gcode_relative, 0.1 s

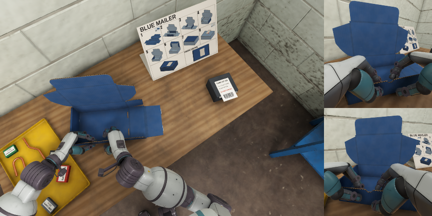R 539 15 62, 36 46 -81, 89 -42 15, 31, tips 21 32 154, 30 84 154, 6 83 154. L 564 81 58, -9 -57 -82, -95 31 -11, 0, tips 23 -47 153, 31 -64 155, 6 -64 154. Base. Camera 286 -161 978, 30 -13 -94, -41 -91 0

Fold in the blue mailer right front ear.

T1 G91 G1 X-4.1 Y-15.8 Z1.0 A-0.7 B-0.2 C2.0 S30.2
T1 M100 (index) -0.4 -0.9 1.4
